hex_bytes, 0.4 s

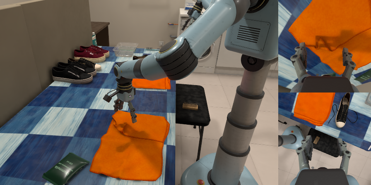R 328 342 1512, -42 90 -9, -27 -3 96, 75. L -55 570 802, 2 100 1, 63 -1 -77, 101. Camera 1391, 0 49 87, 100 -1 0

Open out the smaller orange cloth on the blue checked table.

8007FF8008008008004845ED6CD7EC8007F874307A
